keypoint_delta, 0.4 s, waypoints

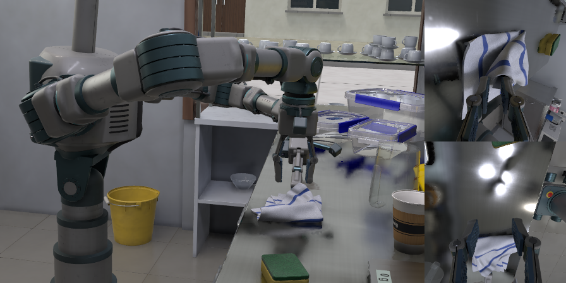R 172 349 1184, 0 100 0, -100 0 5, 47. L 219 457 1455, -13 64 -76, -11 -77 -63, 17. Base. Camera 501, 1 24 97, 100 -3 0

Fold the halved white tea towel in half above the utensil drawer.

R490506528498500511499499487 L504499525499495496501505504 B500500500
